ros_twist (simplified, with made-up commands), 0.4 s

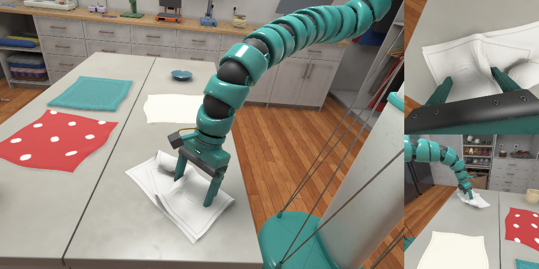R 671 292 896, 19 18 -97, 69 -72 0, 92. Camera 701 700 1317, -8 -84 -54, -99 3 10

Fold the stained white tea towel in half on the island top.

twist: {linear: {x: -0.004, y: -0.022, z: 0.000}, angular: {x: 0.01, y: 0.00, z: -0.23}}
gripper: {position: 0.092}
